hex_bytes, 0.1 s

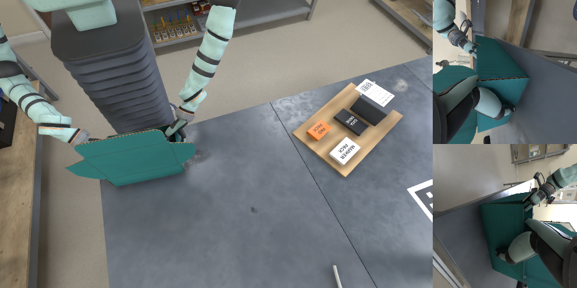R -362 692 298, 18 79 -58, 94 3 34, 17, tips 13 30 103, 17 61 105, 4 57 104. L -144 705 363, 20 81 -56, 94 1 35, 6, tips 14 -29 104, 16 -45 106, 3 -49 103. Base. Camera 1483, -1 88 47, 100 2 0

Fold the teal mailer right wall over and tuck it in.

800800800800800800FFF800800800800800800800800800800800800800800800FFF800800800800800800800800800800800800
